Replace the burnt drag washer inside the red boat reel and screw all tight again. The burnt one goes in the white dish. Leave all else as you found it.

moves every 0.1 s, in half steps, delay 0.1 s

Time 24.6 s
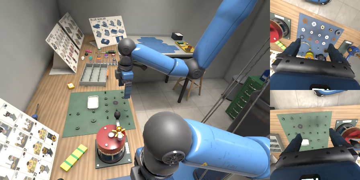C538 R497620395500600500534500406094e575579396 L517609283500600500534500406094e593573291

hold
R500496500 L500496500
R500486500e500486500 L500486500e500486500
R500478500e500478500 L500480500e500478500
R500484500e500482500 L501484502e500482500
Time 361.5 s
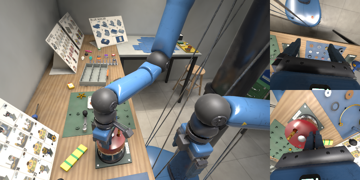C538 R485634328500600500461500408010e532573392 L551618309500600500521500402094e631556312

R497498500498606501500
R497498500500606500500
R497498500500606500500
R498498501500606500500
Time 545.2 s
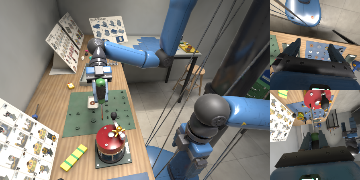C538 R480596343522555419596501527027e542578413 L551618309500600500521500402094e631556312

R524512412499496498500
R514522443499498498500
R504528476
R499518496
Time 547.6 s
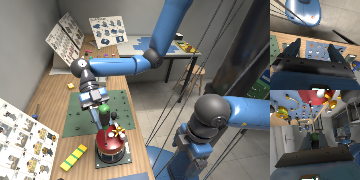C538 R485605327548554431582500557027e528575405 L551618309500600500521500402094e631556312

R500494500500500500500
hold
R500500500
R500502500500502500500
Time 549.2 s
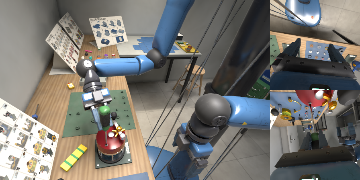C538 R485607327541554427587500549027e532576407 L551618309500600500521500402094e631556312

R499504498500512500500
R499504498500524500500
R500504500500530503500
R500504500501532502500
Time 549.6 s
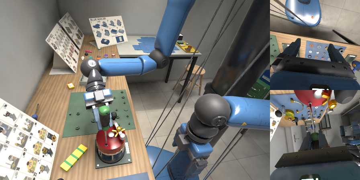C538 R485607327533554422592499538027e535577409 L551618309500600500521500402094e631556312

R499504498500534500500
R499504498500534500500
R499504498500530500500
R497504500502526499500
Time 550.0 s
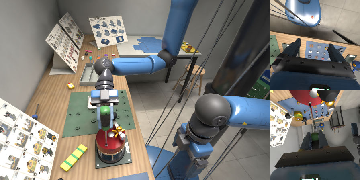C538 R485607327512554417599500515027e546578414 L551618309500600500521500402094e631556312

R497504500502516499500
hold
hold
R500504500500512500500
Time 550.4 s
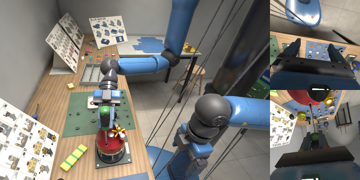C538 R485607327505554416600500505027e551578417 L551618309500600500521500402094e631556312

R500504500500522500500
R500502500501516502500
hold
hold
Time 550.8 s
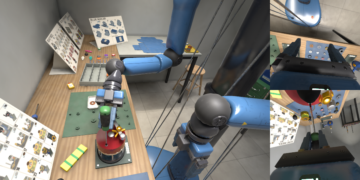C538 R485607327495554416600500495027e554578419 L551618309500600500521500402094e631556312

hold
R498504501500512500500
R498504501500522500500
R500504500501516502500
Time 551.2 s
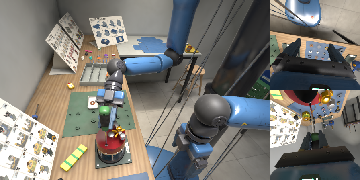C538 R484607327491554416599499489027e555578420 L551618309500600500521500402094e631556312

R500504500
hold
hold
R498504501502512499500
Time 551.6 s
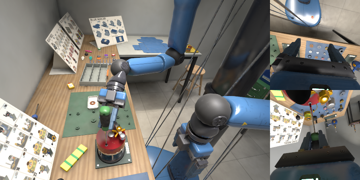C538 R484607327487554417599500484027e557577422 L551618309500600500521500402094e631556312

R498504501500522500500
R501504502501516502500
hold
R500504500502500499500
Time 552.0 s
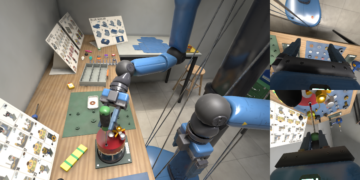C538 R484607327478554419597500474027e560577424 L551618309500600500521500402094e631556312

hold
R500504500502502499500
R500504500500512500500
R501504502500520500500
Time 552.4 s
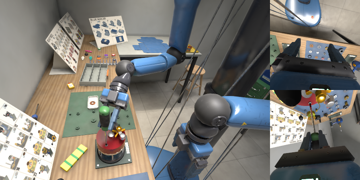C538 R484607327477554419596499472027e560577424 L551618309500600500521500402094e631556312

R500504500500514500500
R500504500
hold
R500504500502500499500
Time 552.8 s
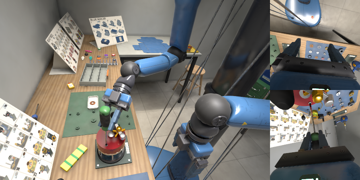C538 R484607327470554421593500464027e561576427 L551618309500600500521500402094e631556312

hold
hold
R500504500502512499500
R498504501502522499500
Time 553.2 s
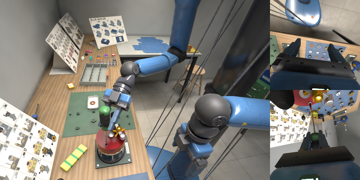C538 R484607327469554422593500463027e561576427 L551618309500600500521500402094e631556312

R500504500502516499500
hold
hold
hold
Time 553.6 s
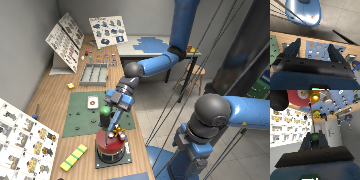C538 R484607327464554424590500457027e561576429 L551618309500600500521500402094e631556312

R500500503502498499500
R500496503500492500500
R498486501500492500500
R500474503500494500500
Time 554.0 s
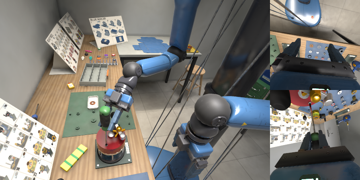C538 R484607327467554423592500460027e561576428 L551618309500600500521500402094e631556312

R499466511502486499500
R498466520502474499500
R494478525500462500500
R494492531500456500500
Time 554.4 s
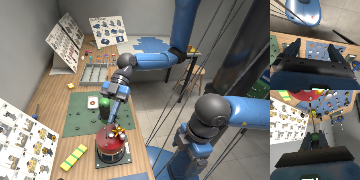C538 R484600330479555419597500474027e561577425 L551618309500600500521500402094e631556312

R492498535500452500500
R492500535500450500500
R492500535499450498500
R495500535499452498500
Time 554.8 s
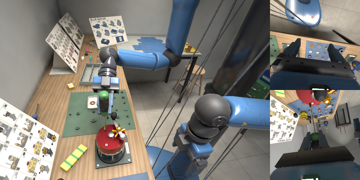C538 R482600337509555417599500510027e553578417 L551618309500600500521500402094e631556312

R495500535500452500500
R495502535501454502500
R496508527500464500500
R498516517502476499500
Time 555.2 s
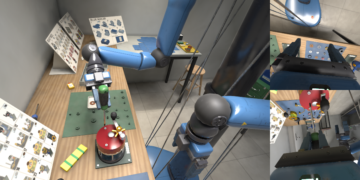C538 R481600346538554425589500546027e535577411 L551618309500600500521500402094e631556312

R499512508502488499500
hold
hold
hold
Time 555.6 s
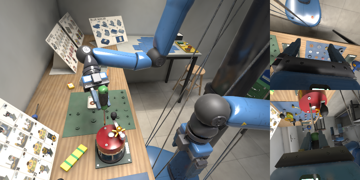C538 R481602347543554428586499550027e533576411 L551618309500600500521500402094e631556312

R500506500497518500500
R500514500497534500500
R502516499497526500500
R502512499497512500500
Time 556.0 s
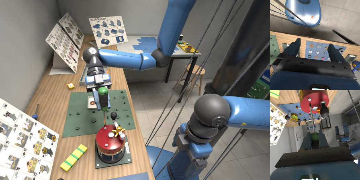C538 R481604346531553421593500537027e539577413 L551618309500600500521500402094e631556312

R500510500
R498510501
R498510501
R500508500
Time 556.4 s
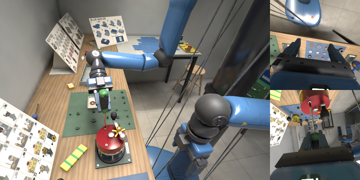C538 R481606347529553420594500534027e541578413 L551618309500600500521500402094e631556312

hold
hold
R499502498501512502500
R499502498500524500500
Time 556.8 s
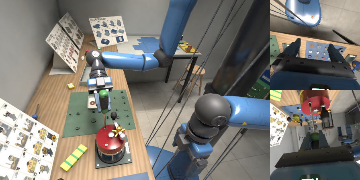C538 R481607347528553420594500533027e541578413 L551618309500600500521500402094e631556312

R499502498500530500500
R499502498500532500500
R499504498500532500500
R499504498500532500500
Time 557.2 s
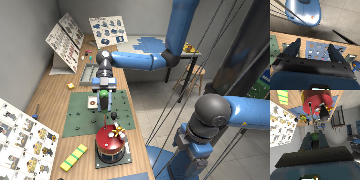C538 R481607346509553416599500511027e551578416 L551618309500600500521500402094e631556312

R497502500500530500500
R498502501500526500500
R498502501502516499500
hold
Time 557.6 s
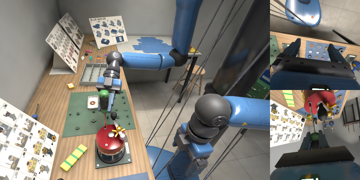C538 R480607346491552415599500490027e562577419 L551618309500600500521500402094e631556312

R500502500
hold
R500502500500502500500
R500502500500512500500
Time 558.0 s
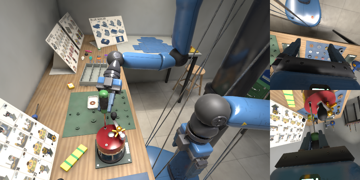C538 R480607346491552415599500489027e562577419 L551618309500600500521500402094e631556312

R500502500501520502500
R500502500501514502500
hold
hold
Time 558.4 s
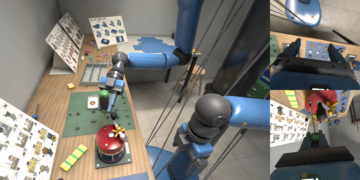C538 R480607346482552417598500479027e566576421 L551618309500600500521500402094e631556312

R499502498502512499500
R500502500502522499500
R500502500500516500500
hold
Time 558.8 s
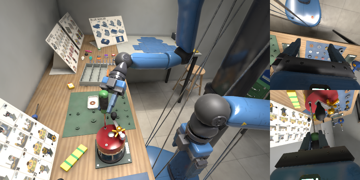C538 R480607346474552419595500469027e570575424 L551618309500600500521500402094e631556312

R500502500
hold
R500502500502502499500
R500502500500512500500
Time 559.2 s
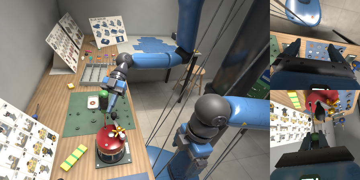C538 R480607346474553419595500469027e570575424 L551618309500600500521500402094e631556312

R501502502500520500500
R501502502501514502500
R500502500
hold
